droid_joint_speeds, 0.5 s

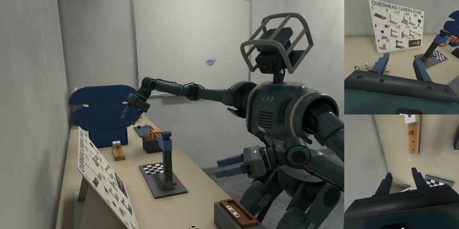R joints 91 65 -76 88 81 -70 -75, 593 -391 205, 58 9 -81, -80 -12 -58, 53. L joints -14 55 27 133 -102 47 -8, 442 286 194, 81 -50 -30, -53 -85 0, 65. Torso joints 293. Base. Camera 802 963 526, -30 -93 -22, -95 31 -3

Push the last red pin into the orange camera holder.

[-0.15, 0.12, -0.04, 0.01, -0.13, 0.36, -1.13, 0.52, 0.00, 0.00, 0.00, 0.00, 0.00, 0.00, 0.00, 0.41, 0.000, 0.000, 0.000, 0.000]
